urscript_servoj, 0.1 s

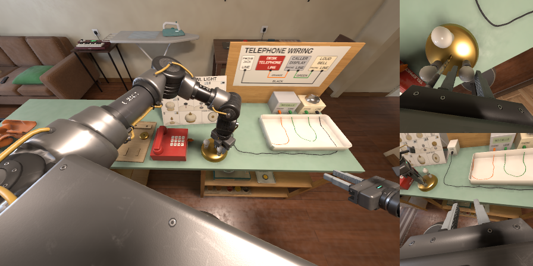R joints 94 88 -117 131 -21 -10 -101, 450 -351 229, 59 50 -64, 64 -77 -1, 35. L joints 87 6 -112 90 -68 -3 -30, 492 62 91, -1 0 -100, -41 -91 0, 41. Torso joints 811. Base. Head 22 53. Camera 119 28 699, 56 23 -80, 37 -93 0
servoj([1.6467, 1.5312, -2.0459, 2.2800, -0.3606, -0.1665, -1.7564]) # right
rq_move(175) # right
servoj([1.5218, 0.1105, -1.9550, 1.5774, -1.1810, -0.0440, -0.5271]) # left
rq_move(161) # left
set_torso([0.811])
set_base([0.000, 0.000, 0.0000])
set_head([0.3812, 0.9208])

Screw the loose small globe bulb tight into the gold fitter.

servoj([1.6336, 1.5246, -2.0567, 2.2738, -0.3390, -0.1714, -1.7705]) # right
servoj([1.4674, 0.1287, -1.8802, 1.5591, -1.2421, -0.0925, -0.0055]) # left
set_torso([0.817])
